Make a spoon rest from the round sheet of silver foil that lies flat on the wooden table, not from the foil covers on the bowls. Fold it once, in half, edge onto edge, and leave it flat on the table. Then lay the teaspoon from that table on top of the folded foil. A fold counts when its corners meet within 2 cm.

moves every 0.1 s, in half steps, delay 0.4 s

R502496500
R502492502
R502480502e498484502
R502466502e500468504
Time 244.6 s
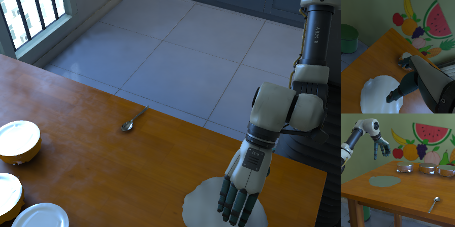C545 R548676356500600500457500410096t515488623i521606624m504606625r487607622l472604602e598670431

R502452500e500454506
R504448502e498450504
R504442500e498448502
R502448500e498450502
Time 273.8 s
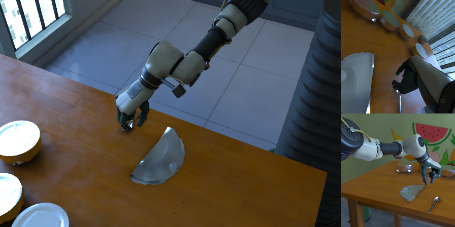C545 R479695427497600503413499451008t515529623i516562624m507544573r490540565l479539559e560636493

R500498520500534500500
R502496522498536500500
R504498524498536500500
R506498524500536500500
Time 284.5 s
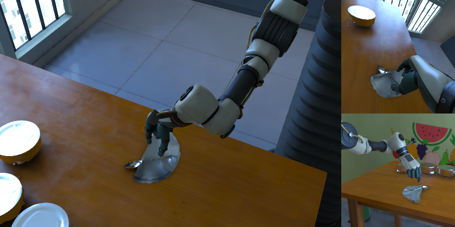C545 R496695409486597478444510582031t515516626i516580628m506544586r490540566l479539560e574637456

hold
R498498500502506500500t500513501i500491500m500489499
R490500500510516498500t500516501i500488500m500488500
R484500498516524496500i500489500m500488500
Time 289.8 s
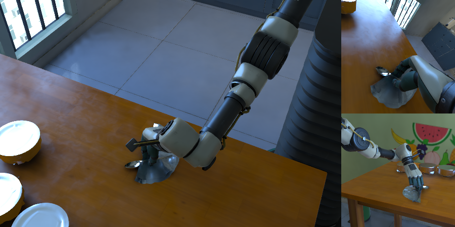C545 R492710410487599496467500594011t515534624i524560625m506559625r490540566l479539560e565641439

Ri500496500
Ri500494500
Rt500506498i499498498m500496498
Rt501511497i499497498m500495498r500500498l500501498
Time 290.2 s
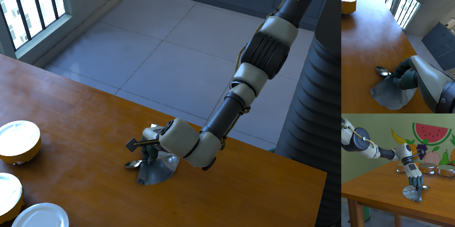C545 R492710410487599496467500594003t515537625i524556625m506555626r490540566l479539560e565641439

Rt502516495i498495497m500493497r500500497l501500497
R502492500i499495498
R502484500r500500497l501500497
R502472502t501513496r500500497
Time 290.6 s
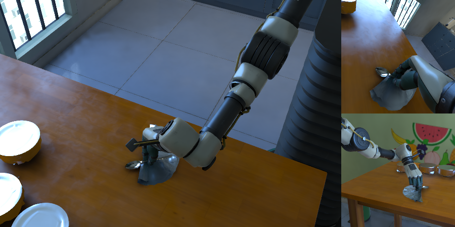C545 R492710410487599496467500594003t515536625i524553626m506554626r490540566l479539560e565641439

R502460502l500500498
R504466502r500500497l500500498
Rl500500498
R502494502r500501497l500501498
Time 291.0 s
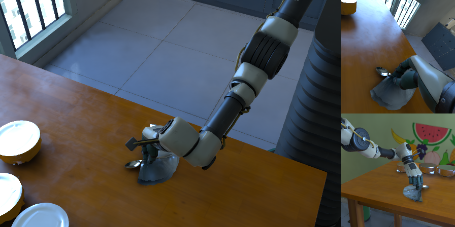C545 R492708409487599496467500594000t515539624i524554625m507554626r490540562l479539556e565641439

Rl500501498
hold
R512500514500498496500r499501498l500501499
R528508536504496490500t500503499i499498499m500498499l500501498
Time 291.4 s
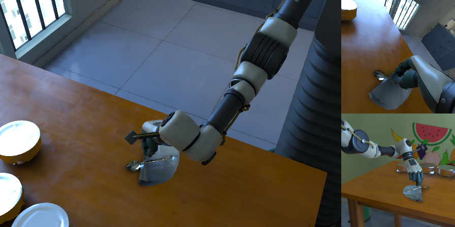C545 R492703410487599496467500594000t515544623i524552625m506551624r491540559l479539554e566643441

R535516544504496488500t500501500i499500500m500499500r499502499l500501500
R528518536504496490500t500501500r500501501l500500501
R516520522t500501500i500499500r500500503l501499503
R508522508
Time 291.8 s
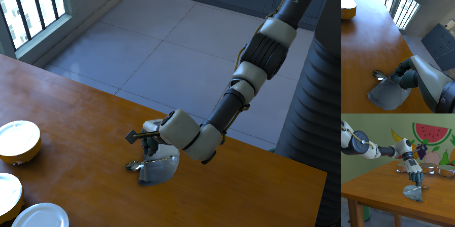C545 R493704411489599496466500594000t515544623i524552625m506551624r490541557l479541552e566644442

R506516502r500499502
R508504502t500502499r500500501l500500501
R516498506t501507498i499496499m499496499
R524498508t501510496i499495498m499495498r500501499l500500499
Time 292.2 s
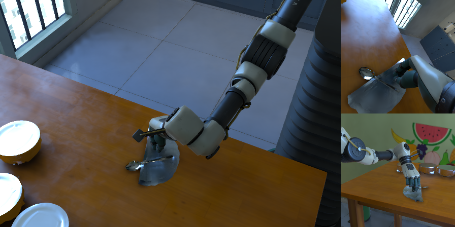C545 R498709418495600498464500593000t515542624i523553625m506552625r490542558l479541553e568650450

R528498510r500501498l500501498
R530498512i499495498r500501497
R524484510l500501498
R512462506r500501498
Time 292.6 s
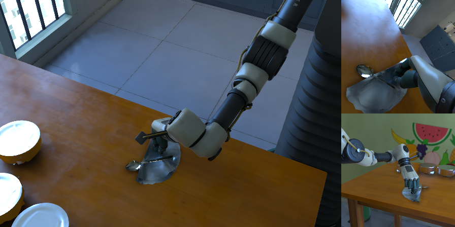C545 R500710418495600498464500593000t515543624i523552625m506551625r490541560l478540554e569652450

R492450492498500502500
R476456480496498508500
R462466466494498516500
R452478459492498520500t500504499i499498499m500498499r499501498l500501499
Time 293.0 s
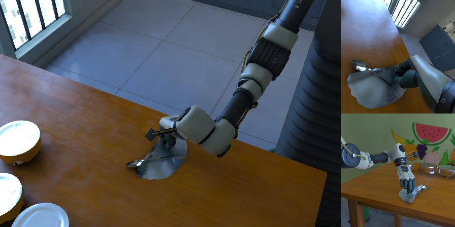C545 R505709420495600498464500593000t516544623i524552625m506550625r490542557l478541552e573656455

R445480451492498522500t500501500i500499500m501500500r499500500l501500500
R443482451492498522500r500499502l501499502
R460484464492498516500r500498504
R482490484l501499503
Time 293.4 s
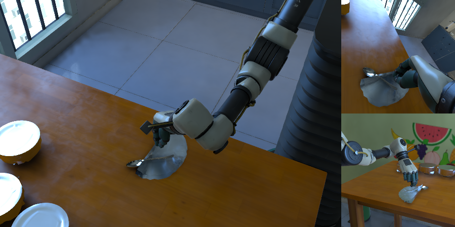C545 R498701415487599495463500593000t516544623i524552625m506550625r490543556l478542551e571653452

Rt500503499i499498499m499498499r500499502
R502496502500500502500
Rr500500501
hold
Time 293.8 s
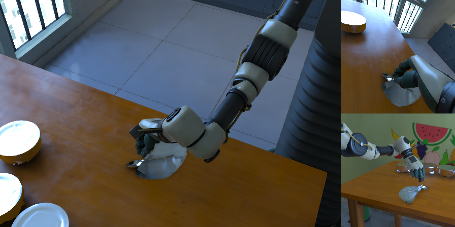C545 R488699406476596490462500593000t516542624i524552625m507551625r490542558l479541553e567646444

Rt500501500i500502501m500498499
Rt499488503i500516504m499492491
Rt499471504i497535504m499487473r500500502l501500501
Rt498456501i495544500m500491458r500498503l501499502
Rt501459498i494533497m501501461r500499505l500499504
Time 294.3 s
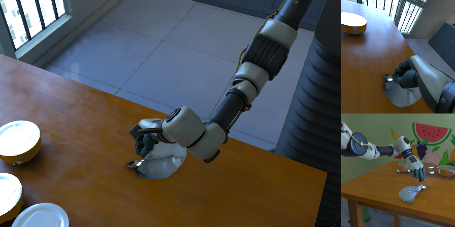C545 R488699406475596490462500593000t515543624i524552625m506551625r490542560l479540554e567646444

Rt501472496i495520496r500498503l500499504
Rt501484496i496512496r500500502l500499502
Rm500501497r500500501l500500502
Rl500500501
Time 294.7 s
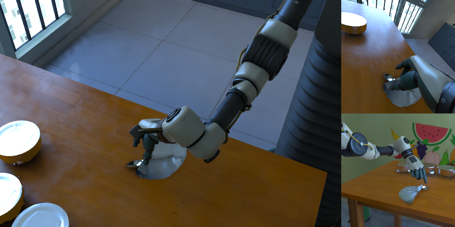C545 R488699406475596490462500593038t514510628i520589628m505538590r490540562l479540556e567646444

R502496500502494500500t500513501i499489501
R500500498506480498500t500517502
R498502498510468496500t500515501i500488500
R498504498512462494500t500511500i500491499
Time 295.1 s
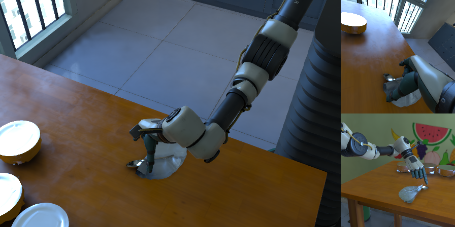C545 R488699406475596490462500593070t515488623i516603625m506543575r490540565l479539559e567646444

R498504498514462494500t500511500i500490500
R498502498514462494500t500513500i500488500
R500502498512464496500t500511500i500488500
R500504498512464496500t500509500i500489500
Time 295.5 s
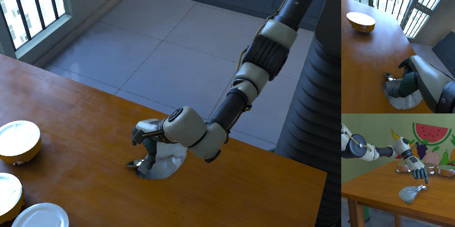C545 R487699406479597491448496585047t515504625i515590626m506543574r490540566l479539560e568647445

R500504496512464494500t500508500i500488500
R498504496512464494500t500509500i500495500
R500504496510462494500t500503500i500494500
R500504498512462494500t500504500
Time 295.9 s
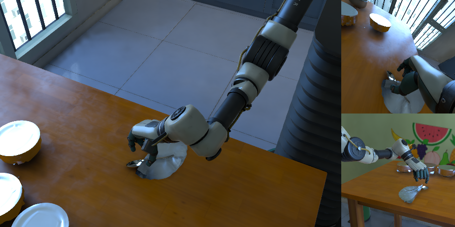C545 R487701405485599496426492567027t515517625i515576625m506543574r490540566l479539560e569650448

R500502500510470496500t500503499i500494499l500500499
R500498500504484500500t500502500i500499500l501500500
hold
R502496500500500500500
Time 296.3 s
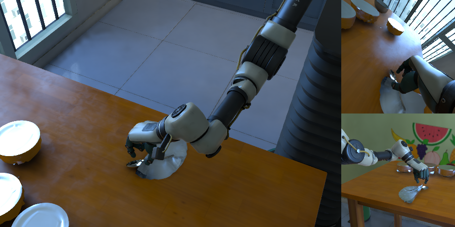C545 R486703404490600501410491544015t515525625i515568626m506543574r490540566l479539560e569652452

hold
hold
R504514502
R504528502
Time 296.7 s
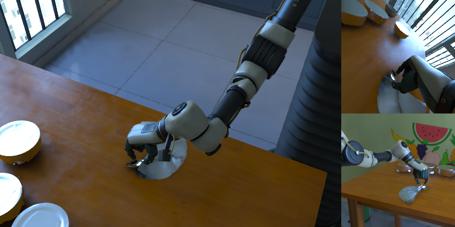C545 R486703404491600503406490533012t515527625i516566626m506543574r490540566l479539560e569653454

R504528502
R502518500
R502512500
R502506500
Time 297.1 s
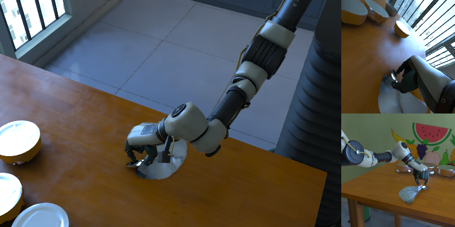C545 R486706404491600504406491534013t515527625i516566626m506543574r490540566l479539560e569653453

R504502502
Ri499500500
hold
Rt500500499i499499499
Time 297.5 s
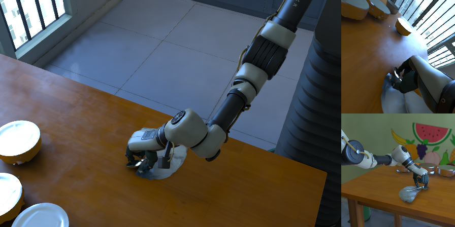C545 R486710404491600504406490534013t515527625i516566626m506543574r490540566l479539560e570653452

Rt500497499i500502499
R504502502502498504500
R506502500502496506500t500494500i500506500
R508500500500494502500t499494500
R510500502500494498500t500490501i500505500
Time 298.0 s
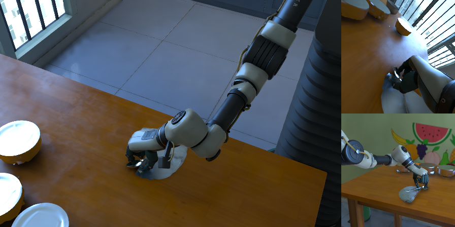C545 R486710404491600503406490534012t515527624i515566625m506543574r490540566l479539560e570653452

R510500502500494498500t500490501i500503500
R510502502500494498500t500488501i500504500
R510502502500494496500t500489501
R510502502500496496500t500487501i500505501
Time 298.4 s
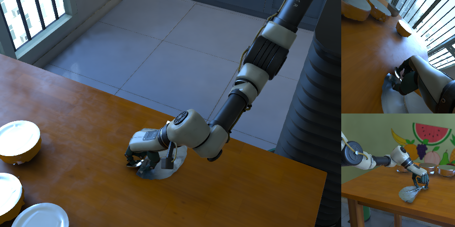C545 R486710404489599503406489531018t515525623i515572625m506543574r490540566l479539560e571654453

R510502502500496498500t499489500i500503500
R510502502500494498500t499488500i500505500
R512504502500494498500
R510502502500494498500t500490500i500505500
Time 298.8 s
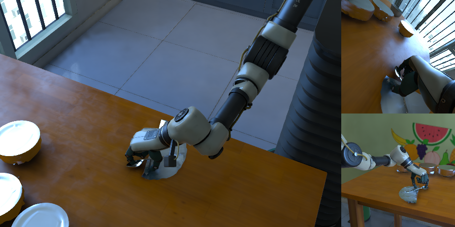C545 R488710404491600502404491527028t515517624i515576625m506543574r490540566l479539560e571655455

R510502504500494498500
R510502504t500495500
R510502502500498500500t500499500
R508498502t500501500
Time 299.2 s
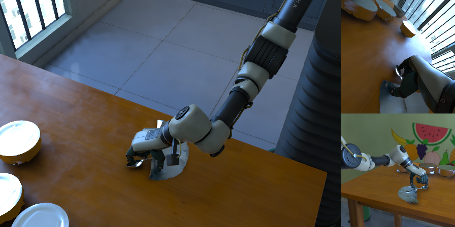C545 R489710404492600502403492523040t515507624i515581625m506543574r490540566l479539560e571656456

R506474502t500503500
R504452504t500505500i500494500
R500454504496514504500t500512500i500488500
R500476506492528504500t500512500i500488500
